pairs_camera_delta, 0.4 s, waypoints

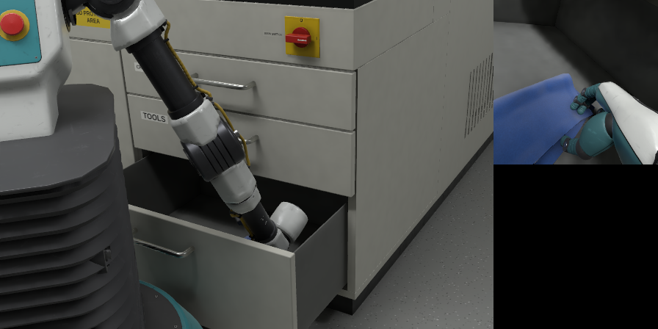R 44 235 1618, -19 84 50, 7 -50 86, 46, tips 16 16 124, 24 77 126, 6 77 125, -10 40 66, -22 39 60. Camera 1030, -6 -91 -41

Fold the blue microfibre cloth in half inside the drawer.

position x=-1 y=-1 z=-1 rotation rx=-0.1 ry=+0.1 rz=-0.1 grip=-1 thumb thumb_x=-2 thumb_y=+1 thumb_z=+1 index index_x=+0 index_y=+0 index_z=+0 middle middle_x=+0 middle_y=+0 middle_z=+0 ring ring_x=+0 ring_y=+0 ring_z=+0 little little_x=+0 little_y=+0 little_z=+0
